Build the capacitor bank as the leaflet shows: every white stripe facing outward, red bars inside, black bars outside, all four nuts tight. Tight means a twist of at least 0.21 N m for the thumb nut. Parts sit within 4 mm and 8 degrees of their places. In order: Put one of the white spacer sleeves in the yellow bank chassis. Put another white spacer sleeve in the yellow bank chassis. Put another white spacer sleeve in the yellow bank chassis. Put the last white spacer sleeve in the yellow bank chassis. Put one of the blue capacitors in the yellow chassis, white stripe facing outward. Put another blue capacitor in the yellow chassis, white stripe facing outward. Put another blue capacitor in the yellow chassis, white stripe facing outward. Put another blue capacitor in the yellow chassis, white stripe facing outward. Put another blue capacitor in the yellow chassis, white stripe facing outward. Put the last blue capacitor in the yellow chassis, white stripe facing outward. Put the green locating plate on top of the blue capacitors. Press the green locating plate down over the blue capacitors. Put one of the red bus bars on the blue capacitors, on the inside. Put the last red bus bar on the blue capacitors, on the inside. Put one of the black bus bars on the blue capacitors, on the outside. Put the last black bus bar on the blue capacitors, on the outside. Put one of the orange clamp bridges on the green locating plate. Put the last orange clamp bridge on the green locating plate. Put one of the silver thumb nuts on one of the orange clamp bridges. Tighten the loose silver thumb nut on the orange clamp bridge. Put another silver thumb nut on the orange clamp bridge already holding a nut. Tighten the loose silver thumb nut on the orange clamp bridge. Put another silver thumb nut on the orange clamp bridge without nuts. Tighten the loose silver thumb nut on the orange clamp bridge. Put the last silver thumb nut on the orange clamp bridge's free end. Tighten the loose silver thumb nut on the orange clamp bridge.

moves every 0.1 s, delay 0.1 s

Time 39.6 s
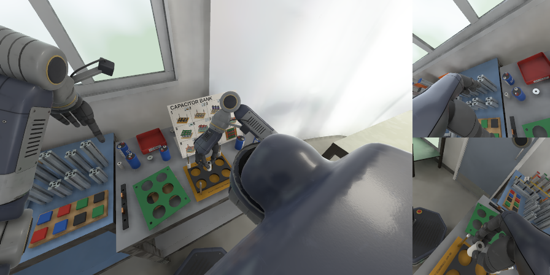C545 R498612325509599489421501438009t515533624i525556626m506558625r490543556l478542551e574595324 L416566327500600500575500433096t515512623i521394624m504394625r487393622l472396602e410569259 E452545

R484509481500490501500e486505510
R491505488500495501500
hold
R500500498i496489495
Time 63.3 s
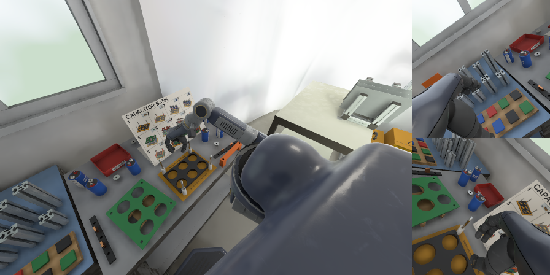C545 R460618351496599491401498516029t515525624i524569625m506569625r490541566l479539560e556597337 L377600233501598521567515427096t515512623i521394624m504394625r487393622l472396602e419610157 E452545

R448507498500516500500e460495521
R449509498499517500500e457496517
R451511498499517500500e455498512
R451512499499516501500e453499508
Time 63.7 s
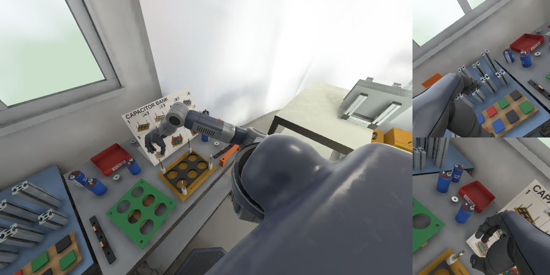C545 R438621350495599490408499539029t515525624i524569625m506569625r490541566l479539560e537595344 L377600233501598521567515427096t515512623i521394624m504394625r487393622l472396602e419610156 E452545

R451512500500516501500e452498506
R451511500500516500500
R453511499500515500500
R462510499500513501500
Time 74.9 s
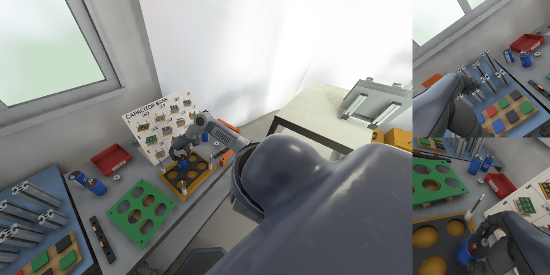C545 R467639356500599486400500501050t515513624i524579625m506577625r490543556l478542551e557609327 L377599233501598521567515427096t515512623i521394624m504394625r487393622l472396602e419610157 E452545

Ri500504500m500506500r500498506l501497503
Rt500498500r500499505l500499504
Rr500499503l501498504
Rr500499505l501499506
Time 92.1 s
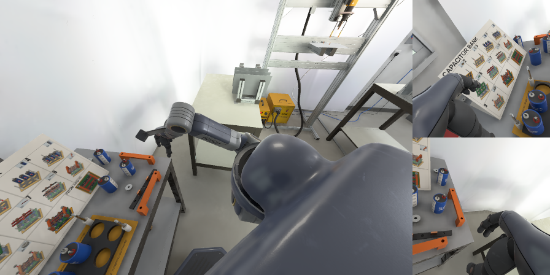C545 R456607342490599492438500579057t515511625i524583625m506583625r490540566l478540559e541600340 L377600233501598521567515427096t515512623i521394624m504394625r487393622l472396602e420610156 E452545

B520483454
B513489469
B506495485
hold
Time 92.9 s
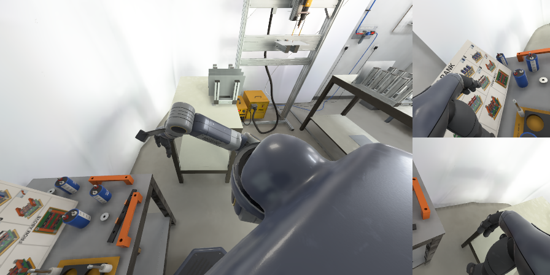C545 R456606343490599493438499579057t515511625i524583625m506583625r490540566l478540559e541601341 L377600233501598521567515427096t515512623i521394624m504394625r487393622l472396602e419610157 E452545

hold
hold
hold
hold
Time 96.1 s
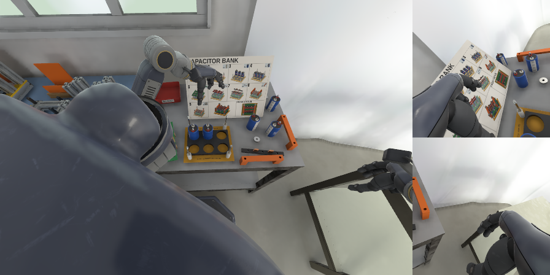C560 R611602277493599510579500561057t515511625i524583625m506583625r490540566l478540559e608596193 L502595357521598499426515434096t515512623i523394624m506394625r489457591l477452597e425606316 E543560

Lr501501488
hold
L503501499t500495501i500509501m500506500r501499495l500499495
L514504498500499501500t500488501i500515501m500512500r500499496l500499496
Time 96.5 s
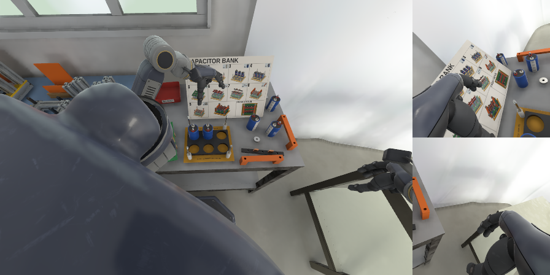C560 R611602277493599510579500561057t515511625i524583625m506583625r490540566l478540559e608596193 L503595357521598499426515434096t515511623i524397625m506395625r490460569l479462563e426606316 E543560

L527509497499499501500t500488501i500514500m500512500
L540513495499498501500t500487500i500505500m500512500
L548516493499498502500t500495500i500504500m500505500
L552518493498498502500t500495500m500505500
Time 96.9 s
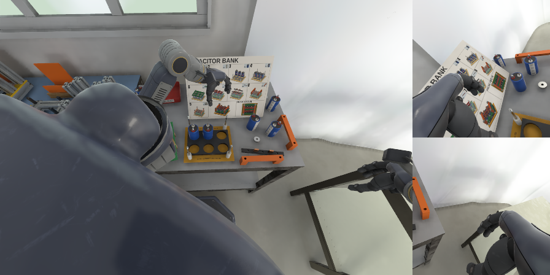C560 R611602277493599510579500561057t515511625i524583625m506583625r490540566l478540559e608596193 L519601356518598498428512432071t515496624i524410625m506410625r490460566l479461560e434606324 E543560

L553518494498497502500t500495500i500504500m500502500r500500499e533495526
L552518494499497502500t500499500i500501500m500501500e535494524
L551518494499497501500t500499500m500501500e538496519
L552520493499497501500e541497516
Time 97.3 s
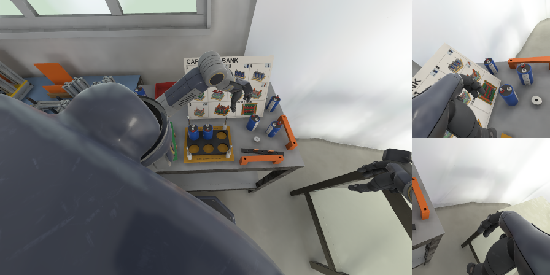C560 R611602277493599510579500561057t515511625i524583625m506583625r490540566l478540559e608596192 L539608354515599495430508429066t515493624i524413625m506411625r490460566l479461560e449603334 E543560

L553519493499497502500
L552518494498498502500
L551517495498498501500
L551517495499497501500
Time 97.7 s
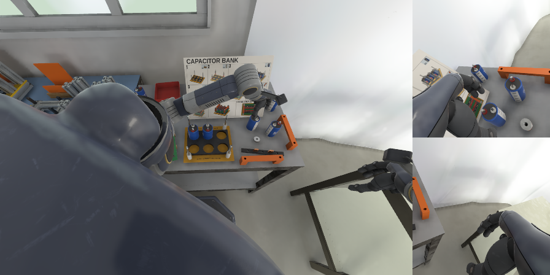C560 R611602277493599510579500561057t515511625i524583625m506583625r490540566l478540559e608596192 L562617352512599493432503427066t515494624i524413625m506412625r490460566l479461560e469601340 E543560

L548516494499497501500e543490502
L540513495499498501500e535490500
L528510497499498500500e525494499
L513505498
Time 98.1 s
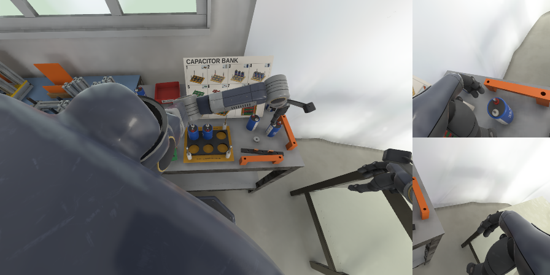C560 R611602277493599510579500561057t515511625i524583625m506583625r490540566l478540559e607596192 L581624350510599491434500424066t515494624i524413625m506412625r490460566l479461560e484598340 E543560

hold
hold
hold
hold
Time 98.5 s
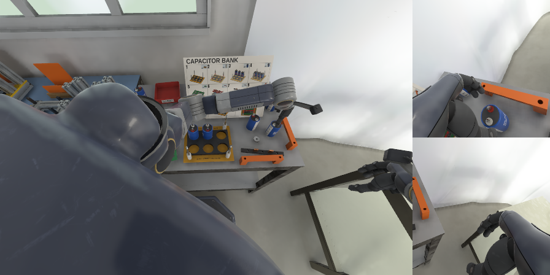C560 R611602277493599510579500561057t515511625i524583625m506583625r490540566l478540559e608596192 L583624349511599491435500424066t515494624i524413625m506412625r490460566l479461560e485597340 E543560

hold
L498500501
hold
hold
hold
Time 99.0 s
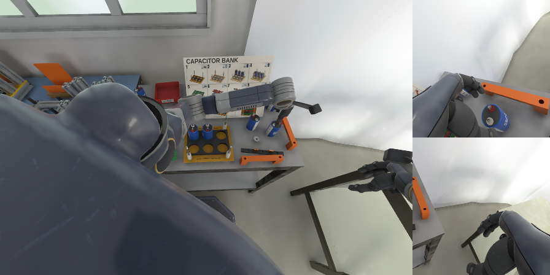C560 R611602277493599510579500561057t515511625i524583625m506583625r490540566l478540559e608596192 L583624350511599491435500424066t515494624i524413625m506412625r490460566l479461560e484597340 E543560

L499508499
L498517499
L498522499
L498521499
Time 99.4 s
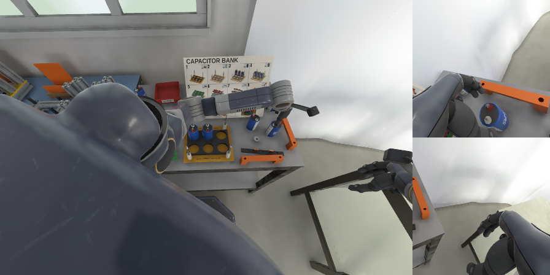C560 R611602277493599510579500561057t515511625i524583625m506583625r490540566l478540559e608596192 L583629350511599491435500424066t515494624i524413625m506412625r490460566l479461560e483600338 E543560

L498519500
L498516500
L498509499
hold
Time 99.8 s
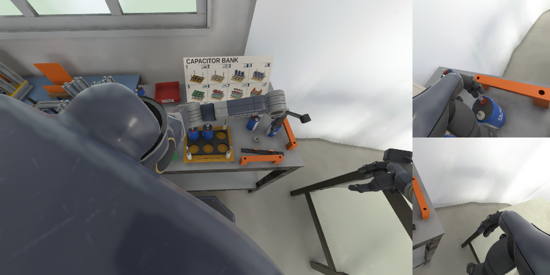C560 R611602277493599510579500561057t515511625i524583625m506583625r490540566l478540559e608596192 L582637350511599491435500424066t515494624i524413625m506412625r490460566l479461560e482604336 E543560

hold
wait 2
Lt500495500i500505500m500505500
hold
Lt500495500i500505500m500505500
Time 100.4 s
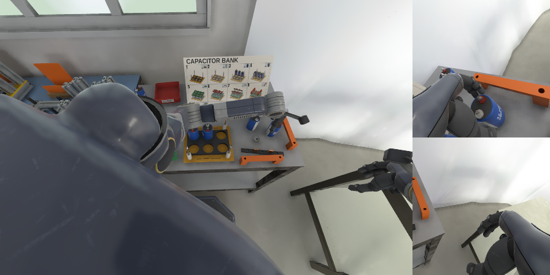C560 R611602277493599510579500561057t515511625i524583625m506583625r490540566l478540559e608596192 L582637350511599491435500424059t515490624i524417625m506416625r490460566l479461560e482604336 E543560

Lt500495500i500505500m501505500
Li500505500m501505500
Lt500496500i500505500m500505500
Lt500496500i500505500m500505500
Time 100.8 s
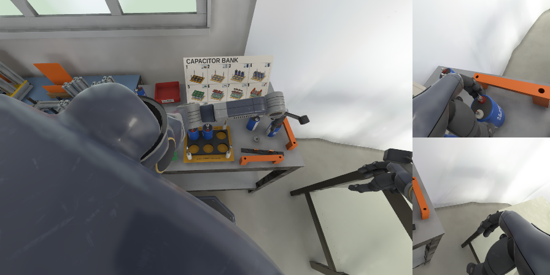C560 R611602277493599510579500561057t515511625i524583625m506583625r490540566l478540559e608596192 L582637350511599491435500424049t515485624i524422625m507421625r490460566l479461560e482604336 E543560

Lt500496500i500505500m499500500
Lt500501500i500505500m500499500
Lt500494499i500503499m500504499l500500499
Lt501486498i499506499m500508498r500500497l500500497
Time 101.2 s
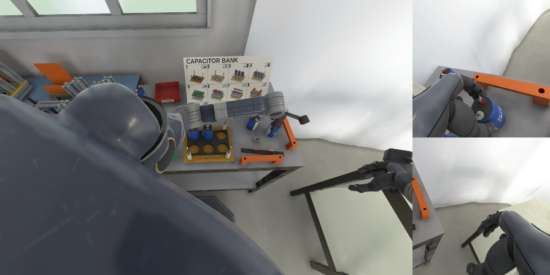C560 R611602277493599510579500561057t515511625i524583625m506583625r490540566l478540559e608596192 L582637350511599491435500424046t515485624i524425626m506422625r490460566l479461559e482604336 E543560

Lt501478496i499509498m500511497l501500497
Lm500509498r500500497
L499499500i499511498m500510498r500500497l501499498
Ll501499498
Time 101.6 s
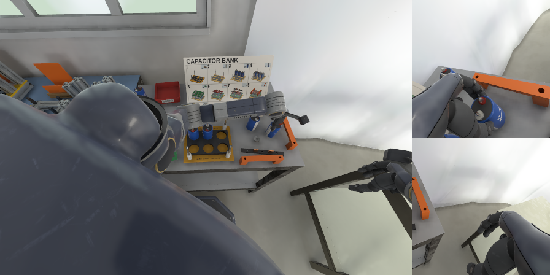C560 R611602277493599510579500561057t515511625i524583625m506583625r490540566l478540559e608596192 L582637350511599491435500424043t515482624i524425625m506424625r490460562l479460556e482604336 E543560

Lt502480496r500500497l500500498
Lr500500497l500500498
hold
Lr500499497l500499498
L499494500
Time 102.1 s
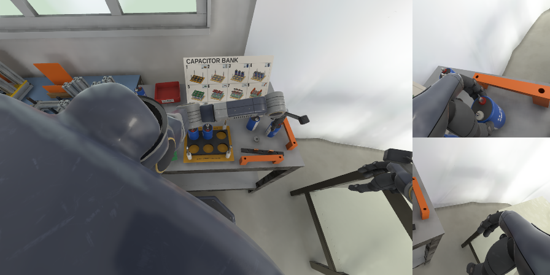C560 R611602277493599510579500561057t515511625i524583625m506583625r490540566l478540559e608596192 L582637350511599491435500424042t515483624i524426625m506424625r490460559l479460553e482604336 E543560

L498484500500501500500e502491506
L493476499500505500500r499499499l500499499e497488509
L485471499501510500500
L480470499500515500500
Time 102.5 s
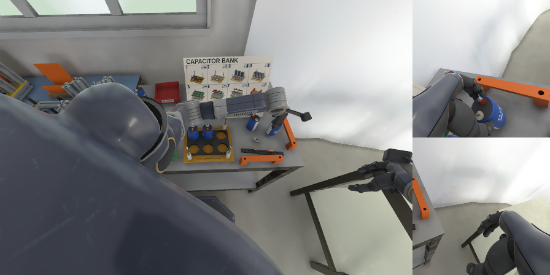C560 R611602277493599510579500561057t515511625i524583625m506583625r490540566l478540559e607596192 L580631349510599491431500427042t515483624i524426625m506424625r490459557l478459552e479600339 E543560

L477471499500518500500r500498499
L477473499500518500500
L477473498500518500500
L477472497499519500500
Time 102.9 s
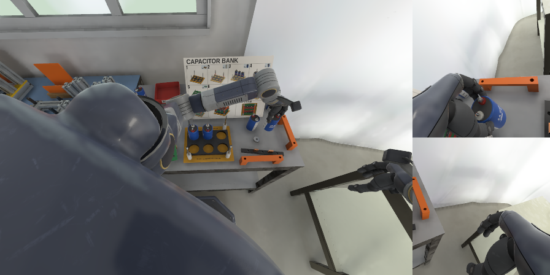C560 R611602277493599510579500561057t515511625i524583625m506583625r490540566l478540559e608596192 L571619349507599489415501447042t515483624i524426625m506424625r490457556l478458551e471597342 E543560

L477471498499519500500e485486509
L477472498500518500500e487485509
L478473497500518500500e489487507
L478475497500518500500e492488506
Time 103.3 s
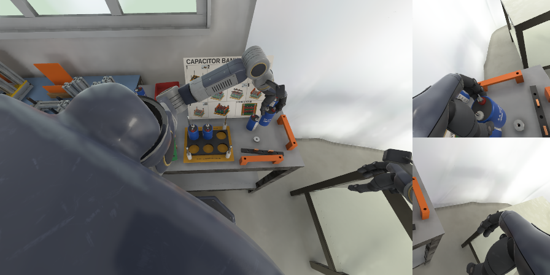C560 R611602277493599510579500561057t515511625i524583625m506583625r490540566l478540559e608596192 L561607348504599487404501473042t515483624i524426625m506424625r490457556l478458551e464592345 E543560

L479477498499518501500
L479481498499518501500
L479488497500518500500
L478497498500518500500
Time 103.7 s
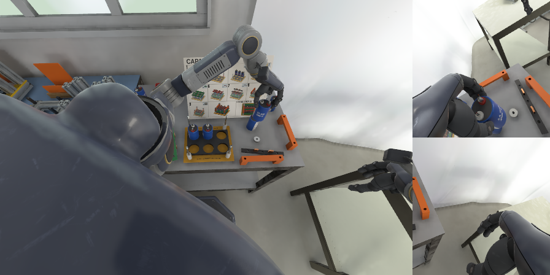C560 R611602277493599510579500561057t515511625i524583625m506583625r490540566l478540559e608596192 L552598347500599487400500500042t515483624i524426625m506424625r490457556l478458551e461588346 E543560

L478504499499518500500
L478512498499518500500
L477518498500518500500
L477522497500519501500e489509493
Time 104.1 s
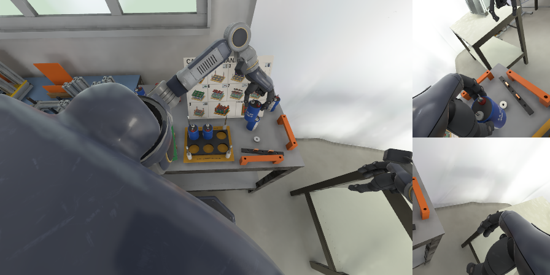C560 R611602277493599510579500561057t515511625i524583625m506583625r490540566l478540559e608596192 L543601346497599487404501527042t515483624i524426625m506424625r490457556l478458551e457592344 E543560

L477523496500519501500e490508493
L477524496500518500500e491509493
L477524496500518500500
L477523497500518500500
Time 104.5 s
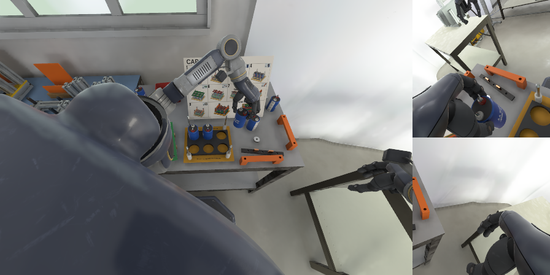C560 R611602277493599510579500561057t515511625i524583625m506583625r490540566l478540559e608596192 L531613345493599488417500556042t515483624i524426625m506424625r490457556l478458551e452596341 E543560

L478523497500518500500e493504495
L478522497500518501500e489495500
L478522497500518501500e486488504
L480519498500516500500t503479496i498511498l500500499e488489503
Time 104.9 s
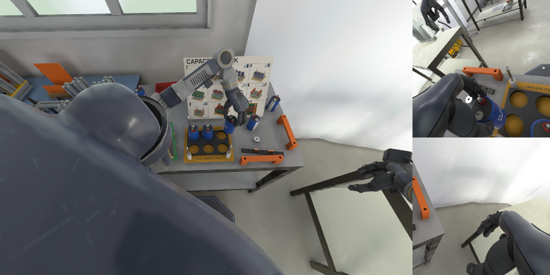C560 R611602277493599510579500561057t515511625i524583625m506583625r490540566l478540559e608596192 L523623344489599491433500574042t515482624i524426625m506424625r490457556l478458551e447596340 E543560

L484515498500512500500e492492502
L490509499500508500500e495491503
Le497491504
L499500499
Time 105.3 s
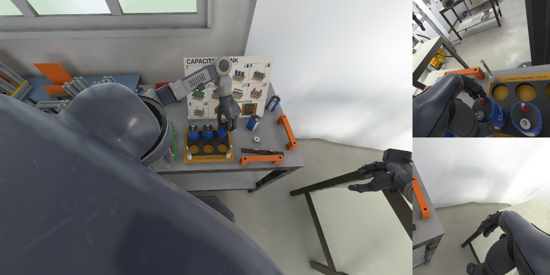C560 R611602277493599510579500561057t515511625i524583625m506583625r490540566l478540559e608596192 L517629344489599492445500584042t516483624i524425625m506425625r490457556l478458551e444592340 E543560

hold
hold
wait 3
L500498499
L500498498
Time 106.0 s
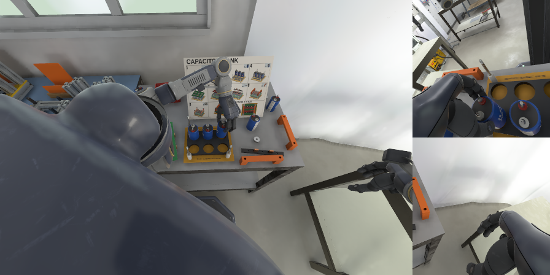C560 R611602277493599510579500561057t515511625i524583625m506583625r490540566l478540559e608596192 L517629344488599492445500584042t516483624i524425625m506425625r490457556l478458551e444592340 E543560

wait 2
Lt501479495
hold
L499502499501501499500
L499504499502501498500
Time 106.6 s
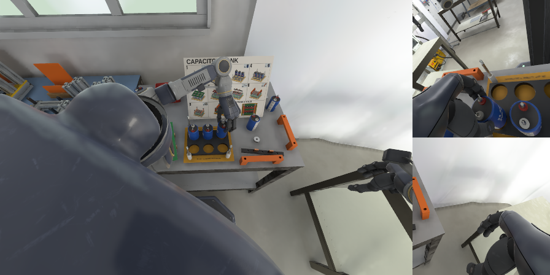C560 R611602277493599510579500561057t515511625i524583625m506583625r490540566l478540559e608596192 L517630343489599493446500584042t516482624i524425625m506424625r490457556l478458551e444592340 E543560

L499504499502501498500
L499504499
L499505499
L500505499
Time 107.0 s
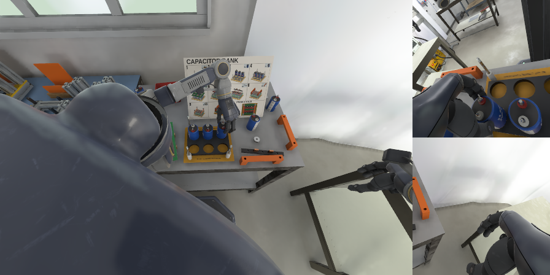C560 R611602277493599510579500561057t515511625i524583625m506583625r490540566l478540559e608596192 L517632343491599494447500585042t516482624i524425625m506424625r490457556l478458551e444594339 E543560

L500504499
L499504499
L499505500e499499500
L499505500t500480496m500510497
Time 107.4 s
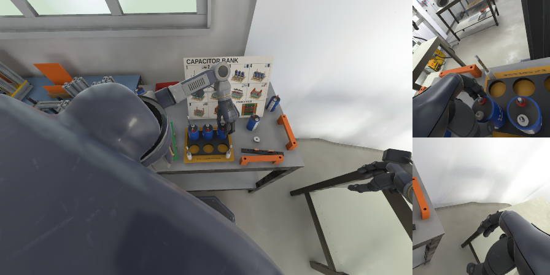C560 R611602277493599510579500561057t515511625i524583625m506583625r490540566l478540559e608596192 L517634343490599494447500585042t516482624i524425625m506424625r490457556l478458551e443594339 E543560

L500503499
L500502499
hold
L500499499
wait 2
